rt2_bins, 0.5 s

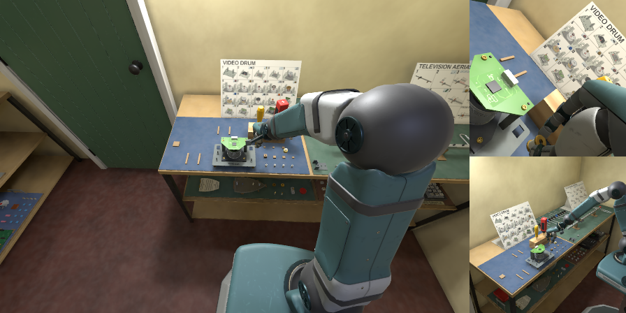R 544 185 133, 3 0 -100, 94 34 3, 2, tips 15 35 124, 16 60 125, 6 45 62. Base. Head 10 53. Camera 13 186 729, 59 11 -80, 18 -98 0

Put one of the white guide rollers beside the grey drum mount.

0 110 214 133 129 128 168 255 128 128 128 128 128 128 128 128 128 128 128 128 128 128
